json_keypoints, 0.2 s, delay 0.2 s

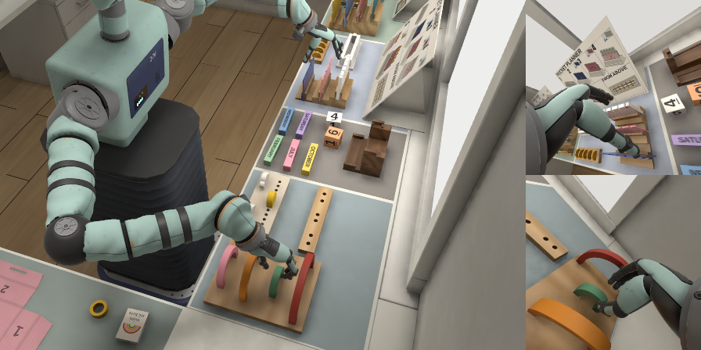R 558 -323 93, -1 0 -100, 100 0 -1, 34, tips 13 16 104, 18 63 105, 4 63 105. L 489 319 197, 0 0 -100, -85 -52 0, 81, tips 13 10 103, 18 -89 104, 3 -90 105. Base. Camera 710 -839 1016, -22 62 -75, 95 32 -1
{"right": {"points": [559.1, -323.5, 212.7, 531.3, -323.6, 92.9, 585.1, -323.4, 92.5], "thumb": [13.1, 16.2, 104.0], "index": [18.1, 62.6, 105.4], "middle": [3.6, 62.7, 105.0]}, "left": {"points": [489.2, 319.4, 316.7, 446.2, 293.0, 196.8, 532.1, 345.4, 196.7], "thumb": [12.7, 10.3, 103.3], "index": [17.8, -89.1, 104.2], "middle": [3.4, -89.6, 105.2]}, "base": [0.0, 0.0, 0.000]}

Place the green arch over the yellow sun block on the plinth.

{"right": {"points": [558.3, -322.3, 209.4, 531.0, -322.5, 89.5, 584.7, -322.4, 89.3], "thumb": [12.9, 16.8, 103.9], "middle": [3.6, 62.7, 104.9]}, "left": {"points": [488.8, 319.8, 316.8, 445.9, 293.2, 196.9, 531.8, 345.7, 196.7]}, "base": [0.1, 0.0, 0.000]}
